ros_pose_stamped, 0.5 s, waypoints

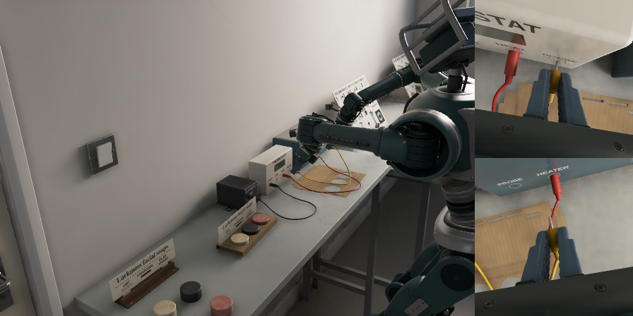R 503 -239 949, 43 1 -90, 2 -100 0, 11. L 563 -62 896, 52 1 -85, 2 -100 0, 11. Base. Camera -221 1359 1604, 55 -74 -37, -81 -58 -4
right_pose: {position: {x: 0.5030, y: -0.2386, z: 0.9487}, orientation: {x: -0.975, y: -0.009, z: -0.222, w: 0.004}}
right_gripper: {position: 0.0111}
left_pose: {position: {x: 0.5632, y: -0.0622, z: 0.8956}, orientation: {x: -0.963, y: -0.012, z: -0.270, w: 0.004}}
left_gripper: {position: 0.0111}
base: {forward: 0.0000, left: 0.0000, turn_left: 0.000}

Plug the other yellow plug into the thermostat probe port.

right_pose: {position: {x: 0.5028, y: -0.2386, z: 0.9486}, orientation: {x: -0.975, y: -0.009, z: -0.222, w: 0.004}}
right_gripper: {position: 0.0000}
left_pose: {position: {x: 0.5678, y: -0.0618, z: 0.8965}, orientation: {x: -0.962, y: -0.012, z: -0.274, w: 0.005}}
left_gripper: {position: 0.0000}
base: {forward: 0.0001, left: -0.0002, turn_left: 0.000}
